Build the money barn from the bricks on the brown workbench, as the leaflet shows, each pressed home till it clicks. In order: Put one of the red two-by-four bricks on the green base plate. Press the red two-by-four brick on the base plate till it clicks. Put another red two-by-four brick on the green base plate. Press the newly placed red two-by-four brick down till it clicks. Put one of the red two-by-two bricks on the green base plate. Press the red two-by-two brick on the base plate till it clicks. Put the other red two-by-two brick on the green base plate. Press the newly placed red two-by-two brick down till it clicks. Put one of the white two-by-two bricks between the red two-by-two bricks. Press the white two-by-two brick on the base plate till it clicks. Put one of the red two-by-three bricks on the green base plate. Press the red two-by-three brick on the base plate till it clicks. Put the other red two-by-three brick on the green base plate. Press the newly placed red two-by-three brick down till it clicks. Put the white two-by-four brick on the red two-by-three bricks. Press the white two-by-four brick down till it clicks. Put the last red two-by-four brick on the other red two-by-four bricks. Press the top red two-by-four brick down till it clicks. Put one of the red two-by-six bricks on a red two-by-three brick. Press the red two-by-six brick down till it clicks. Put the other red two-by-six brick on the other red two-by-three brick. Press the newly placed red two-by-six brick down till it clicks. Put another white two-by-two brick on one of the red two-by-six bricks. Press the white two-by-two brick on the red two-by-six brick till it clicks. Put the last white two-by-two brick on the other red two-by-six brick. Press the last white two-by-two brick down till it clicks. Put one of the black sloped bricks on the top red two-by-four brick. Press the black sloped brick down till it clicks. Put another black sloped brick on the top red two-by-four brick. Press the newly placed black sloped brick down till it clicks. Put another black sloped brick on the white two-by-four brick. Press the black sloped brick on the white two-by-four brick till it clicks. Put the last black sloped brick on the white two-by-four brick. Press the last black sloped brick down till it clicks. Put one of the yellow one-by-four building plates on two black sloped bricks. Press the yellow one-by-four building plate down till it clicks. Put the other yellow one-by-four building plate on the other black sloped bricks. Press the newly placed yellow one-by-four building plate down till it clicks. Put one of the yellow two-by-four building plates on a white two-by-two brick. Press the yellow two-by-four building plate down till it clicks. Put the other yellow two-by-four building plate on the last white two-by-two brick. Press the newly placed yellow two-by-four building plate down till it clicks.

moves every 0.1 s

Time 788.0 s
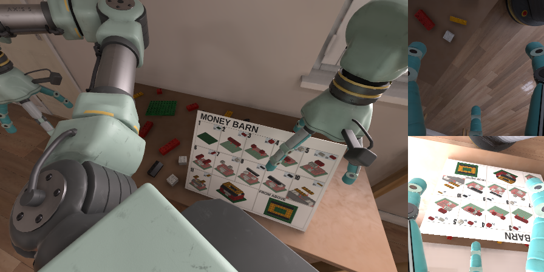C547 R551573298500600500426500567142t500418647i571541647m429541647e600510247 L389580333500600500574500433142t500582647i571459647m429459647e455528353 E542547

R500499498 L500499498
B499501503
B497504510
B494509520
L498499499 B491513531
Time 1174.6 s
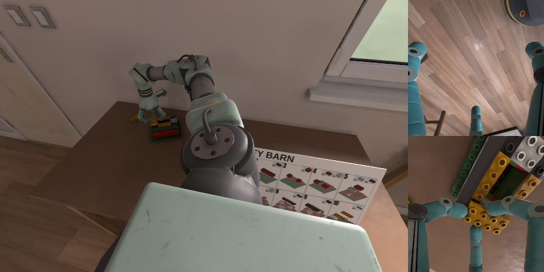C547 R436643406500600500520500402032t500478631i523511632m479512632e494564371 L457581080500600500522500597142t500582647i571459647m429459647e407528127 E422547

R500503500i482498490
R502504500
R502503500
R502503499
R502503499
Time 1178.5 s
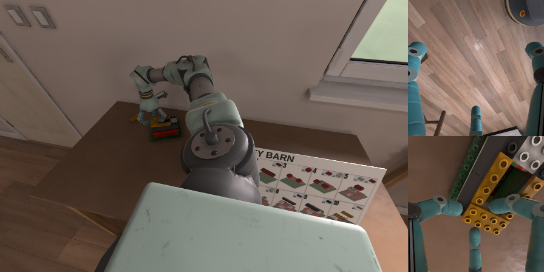C547 R436645406500600500520500402045t500470631i528514632m472514633e493564370 L457581080500600500522500597142t500582647i571459647m429459647e407528127 E422547

Rt500497501i500503500m499502500
hold
R501496500
R501491500m500501500
R501484498
R502478496
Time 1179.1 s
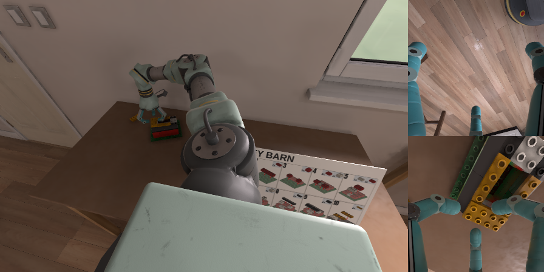C547 R436642406500600500520500402048t500468632i528516632m472516632e494564371 L457580080500600500522500597142t500582647i571459647m429459647e407528127 E422547

R503477492
R504482488
R504489488
R503495491
hold
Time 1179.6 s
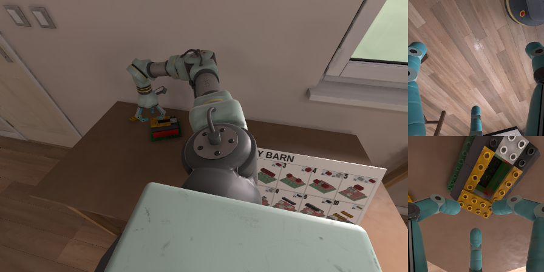C547 R437637403500600500520500402048t500468632i528516632m472516632e498561371 L457581080500600500522500597142t500582647i571459647m429459647e407528128 E422547

hold
hold
Rt500512502i494497503m506497503
R501499499t500506508
Rt500507507i494496503m506497503
Rt500509504i494496502m506497502
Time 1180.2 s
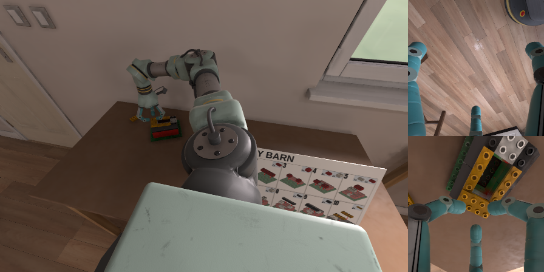C547 R437637403500600500520500402035t500476639i522513636m478513636e499561371 L457581080500600500522500597142t500582647i571459647m429459647e407528127 E422547

Rt500512501i494496502m506496502
Rt500514499i494496502m506496502
Rt500515498i494496502m506496502
Rt500515496i494496502m506497502
Ri493497501m506497501
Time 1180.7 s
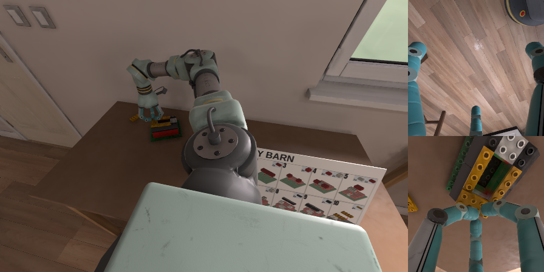C547 R437637402500600500520500402007t500498637i514507639m486508639e499561371 L457581080500600500522500597142t500582647i571459647m429459647e407528127 E422547

Rt500505499i493497501m507497501
Rt500501501i493497501m506496501
Rt500500502i494496500m506496500
Rt500500502i494496500m506496500
Rt500500502i493496500m507496500
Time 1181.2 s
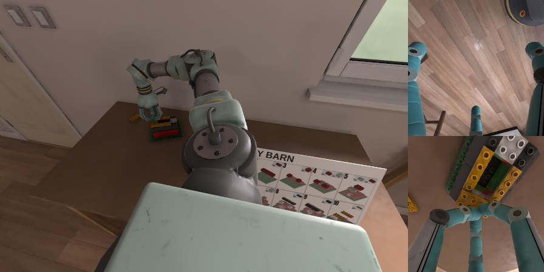C547 R437637402500600500520500402000t500499640i510505643m490505643e499561371 L457581080500600500522500597142t500582647i571459647m429459647e407528127 E422547

R501501499t500499503i493497500m507497500
R501505499t500497504i494497500m507497500
R501511499t500496504i496498501m505498501
R501515500
R501517500
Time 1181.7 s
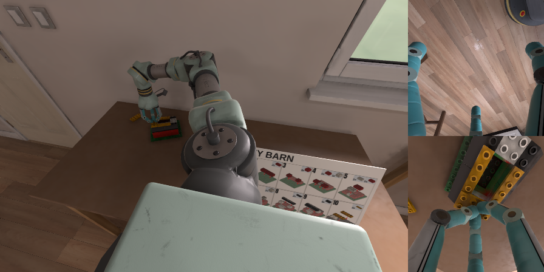C547 R437639403500600500520500402000t500496644i510504646m491504646e498562372 L457581080500600500522500597142t500582647i571459647m429459647e407528128 E422547

R501521500i491499498m508498498
R501520501t500498502i488499497m511498497
Ri487502498m512500497
R501515502i486505498m513502497
R502507502i486505497m515503496
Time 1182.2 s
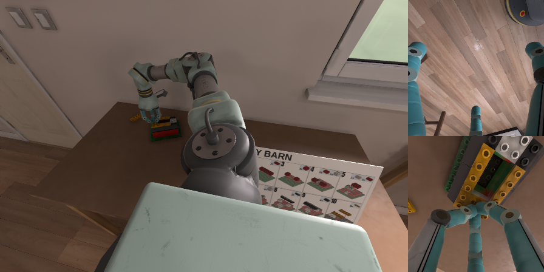C547 R436640404499600500519500402000t500495645i508503647m492503647e496563373 L456581081500600500522500597142t500582647i571459647m429459647e406529130 E422547

R502503501i485505496m516504495
hold
R503503499500500499500i499497498m501498498
Ri500496498m500496497
Rm500495497
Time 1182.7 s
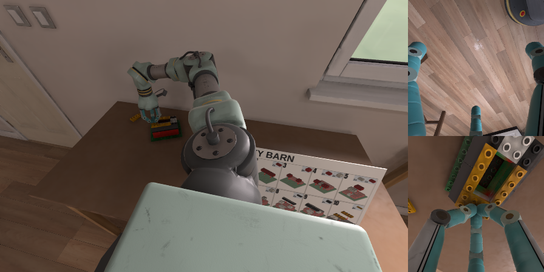C547 R437640403500600500520500402000t500493646i506505647m493504646e498562371 L457581080500600500522500597142t500582647i571459647m429459647e407528128 E422547

R503502500m502497498
Rt500500499i500499498m501499498
R505494501t500485491i517508489m485509489
R508481501500502500500t500463488i521511494m480512495
R522469506500507500500t500464499i531517502m470518503
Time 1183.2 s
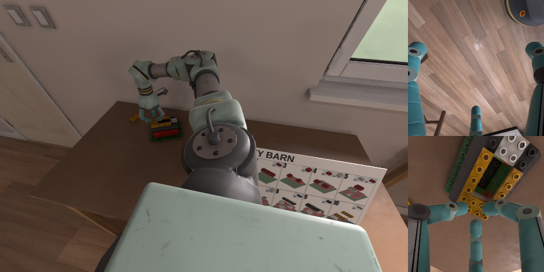C547 R439637403500600500519500402035t500470638i520512639m479512639e499561371 L457580080500600500522500597142t500582647i571459647m429459647e407528127 E422547

R542465511500514500500t500474506i523513507
R562471517500523500500t500492508
R574480520500530500500t500499505i505503502
R578490522500535500500t500501502
R578498522500536500500
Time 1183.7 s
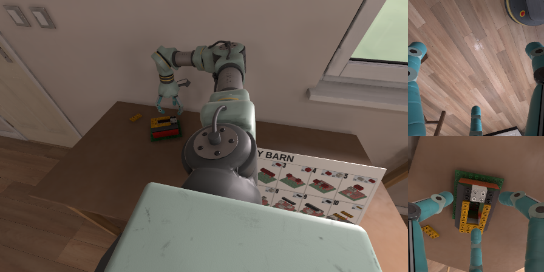C547 R464628410500600500482500402074t500455647i539523647m461523646e519555371 L457580080500600500522500598142t500582647i571459647m429459647e407528127 E422547

R570506520499531500500
R559514516500523500500
R540515511500514500500
R522510505
R508503502500503500500
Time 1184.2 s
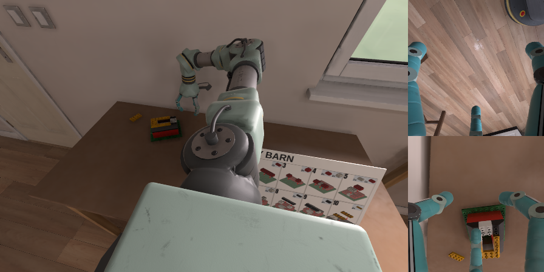C547 R483633415500600500456500410074t500455647i539523647m461523646e531552368 L457580080500600500522500597142t500582647i571459647m429459647e407528128 E422547

hold
R501499499
hold
hold
B504501499
B510502497
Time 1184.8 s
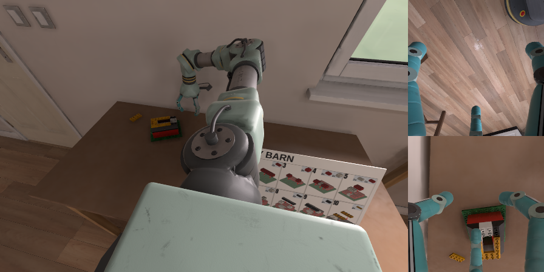C547 R483633415500600500456500410074t500455647i539523647m461523646e531552368 L457580080500600500522500597142t500582647i571459647m429459647e406528128 E422547

B518503495
B525504494
B533506492
B539507490
R499498499 B545508488
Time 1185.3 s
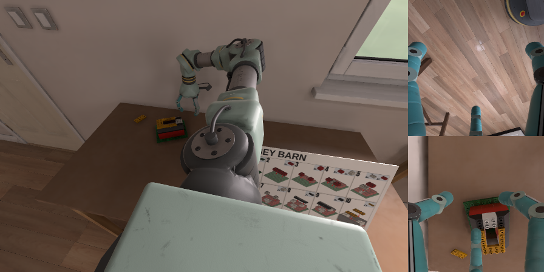C547 R483633415500600500456500410074t500455647i539523647m461523646e530553368 L456580080500600500522500597142t500582647i571459647m429459647e406528128 E422547

B550509487
B555510485
B559510484
B563511483
B566511483
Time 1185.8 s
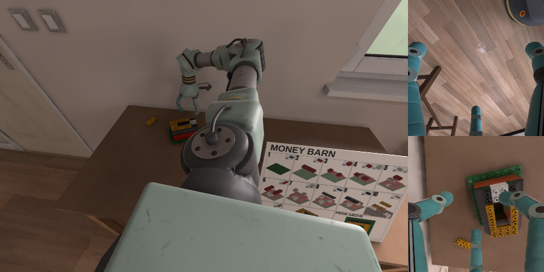C547 R483633416500600500456500410074t500455647i539523647m461523646e530553368 L456581080500600500522500597142t500582647i571459647m429459647e406528128 E422547

B568512482
B568512482
B568512482
B568511483
B567511483
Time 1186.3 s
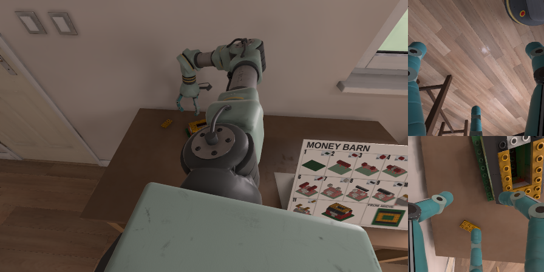C547 R484633416500600500456500410074t500455647i539523647m461523646e531552368 L457581080500600500522500597142t500582647i571459647m429459647e407528128 E422547

B564511483
B560511484
B556510485
B552509486
B547508487
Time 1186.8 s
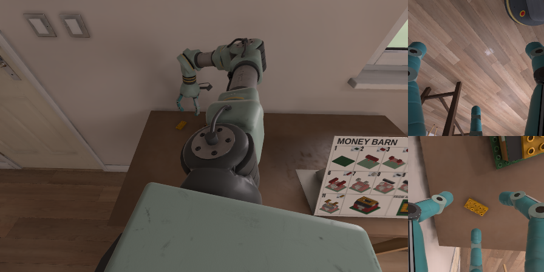C547 R484633416500600500456500410074t500455647i539523647m461523646e532552368 L457581080500600500522500597142t500582647i571459647m429459647e408528128 E422547

B541507489
B534506491
B528505493
B521504495
B513503497
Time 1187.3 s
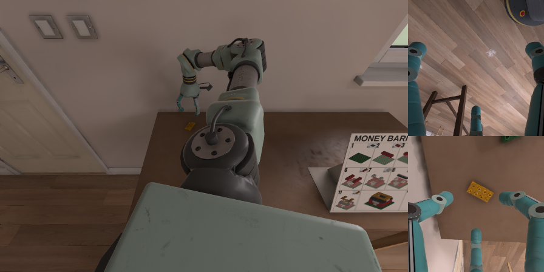C547 R484633415500600500456500410074t500455647i539523647m461523646e532552368 L457581080500600500522500597142t500582647i571459647m429459647e408528127 E422547

hold
hold
hold
hold
hold
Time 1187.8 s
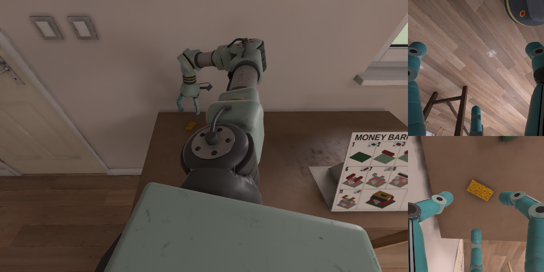C547 R483633416500600500456500410074t500455647i539523647m461523646e531552368 L457580080500600500522500598142t500582647i571459647m429459647e406528127 E422547

hold
hold
hold
hold
hold
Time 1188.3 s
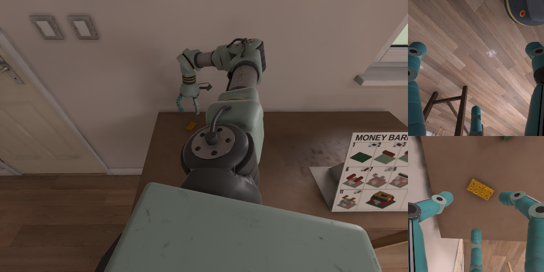C547 R484633415500600500456500410074t500455647i539523647m461523646e531552368 L457581080500600500522500597142t500582647i571459647m429459647e407528128 E422547

hold
hold
R500508499t500504496i496498496m505497495
R501518499t500509492i490494487m511493486
R501530499t500512488i490494487m510494487
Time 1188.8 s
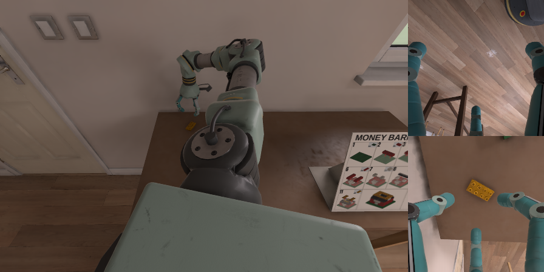C547 R483636415500600500456500410063t500459643i534520642m467519641e530553368 L457581080500600500522500597142t500582647i571459647m429459647e407528128 E422547

R501536499t500510493i498498500m502499500
R500535499t500508497i492495499m508496499
R501529499t500498501i499499497m501500498
R501517500t500497499i499500495
Rt500500497i503502500m497501500
